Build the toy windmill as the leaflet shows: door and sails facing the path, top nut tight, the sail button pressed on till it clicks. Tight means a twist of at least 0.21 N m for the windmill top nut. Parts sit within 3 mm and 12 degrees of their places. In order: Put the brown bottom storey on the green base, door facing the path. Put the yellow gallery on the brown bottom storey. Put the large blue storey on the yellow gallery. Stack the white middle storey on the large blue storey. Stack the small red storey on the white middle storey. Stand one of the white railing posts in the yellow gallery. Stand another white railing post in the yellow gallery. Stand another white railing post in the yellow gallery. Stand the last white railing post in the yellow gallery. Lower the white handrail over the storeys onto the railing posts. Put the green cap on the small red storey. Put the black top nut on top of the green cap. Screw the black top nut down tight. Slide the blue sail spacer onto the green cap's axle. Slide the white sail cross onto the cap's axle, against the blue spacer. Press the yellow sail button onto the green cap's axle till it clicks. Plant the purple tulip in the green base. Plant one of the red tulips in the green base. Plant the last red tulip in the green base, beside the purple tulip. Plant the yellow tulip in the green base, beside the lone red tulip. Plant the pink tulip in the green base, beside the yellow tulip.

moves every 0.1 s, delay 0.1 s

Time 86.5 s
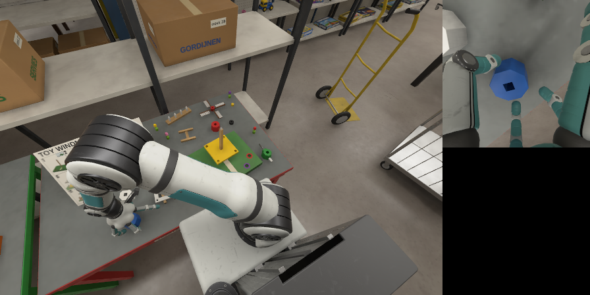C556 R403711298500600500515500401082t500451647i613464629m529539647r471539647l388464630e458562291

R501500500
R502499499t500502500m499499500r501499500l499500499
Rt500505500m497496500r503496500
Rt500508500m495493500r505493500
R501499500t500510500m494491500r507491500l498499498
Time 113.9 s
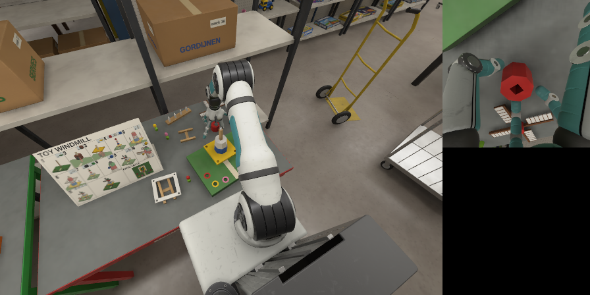C556 R492713434500600500434500575068t500458647i613464629m525534647r475534647l387463629e509581361

Rt500505500m497496500r503496500
hold
Rt500505500m497496500r503496500
Rt500505500m497496500r503496500
Rt500505500m497496500r503496500
Rt500505500m497496500r503496500
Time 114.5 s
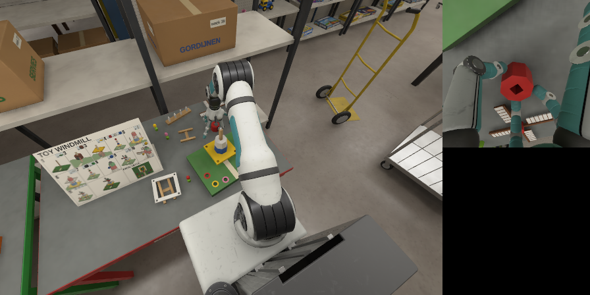C556 R492713434500600500434500575055t500465646i613464629m521529647r479529647l387463629e509581361

Rt500505500m497496500r503496500
Rt500505500m497496500r503496500
Rt500502499m498498499r502498499
Rt500506497i497501503m496495497r504495497l504502504
Rt500510495i494502505m494492496r506492496l506502505
Rt500511495i494502505l506502505
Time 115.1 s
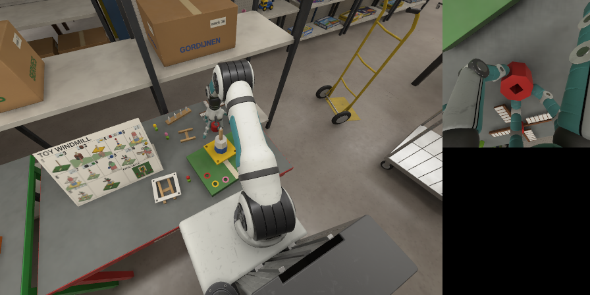C556 R492713434500600500434500575047t500469647i612464630m519526647r481525647l388463630e509581361

Ri494502505l506502505
Ri494502505l506502505
Rt500509496i494502505l506502504
Ri494502504l506502504
R501498499l506502504
